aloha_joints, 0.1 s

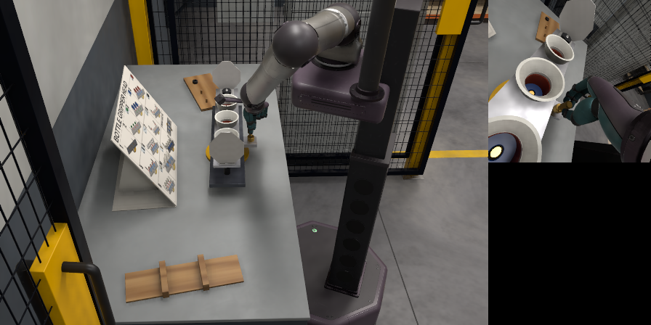R joints -84 76 -39 129 44 17 88, 296 50 110, -1 -5 -100, 30 -95 4, 8, tips 15 33 124, 23 59 125, 6 54 124, -10 43 56, -22 42 51. Torso joints 870. Base. Camera -146 1282 1033, 27 -72 -63, -93 -36 0
[-1.473, 1.321, -0.686, 2.247, 0.769, 0.299, 1.533, 0.08, 0.015, 0.033, 0.124, 0.023, 0.059, 0.125, 0.006, 0.054, 0.124, -0.010, 0.043, 0.056, -0.022, 0.042, 0.051, 0.870, 0.000, 0.000, 0.000]

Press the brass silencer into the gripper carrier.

[-1.471, 1.324, -0.682, 2.247, 0.771, 0.295, 1.533, 0.00, 0.016, 0.048, 0.119, 0.021, 0.048, 0.121, 0.006, 0.047, 0.121, -0.010, 0.044, 0.056, -0.021, 0.041, 0.051, 0.870, 0.000, 0.000, 0.000]
